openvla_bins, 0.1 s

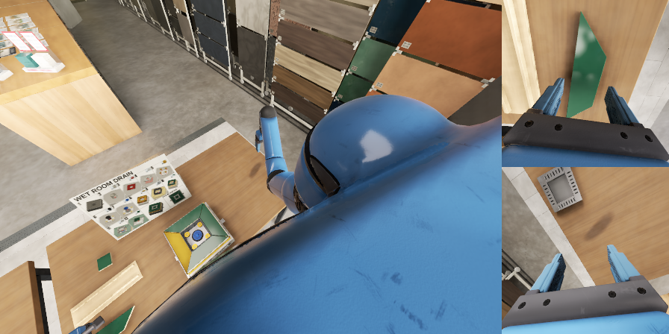R 76 -113 934, 0 55 84, -90 36 -23, 74. L -578 653 644, 0 54 84, 59 68 -44, 72. Base. Camera 942, 0 -54 -84

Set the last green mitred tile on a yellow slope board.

128 128 128 128 128 128 200 128 132 133 128 129 129 196 128 128 128
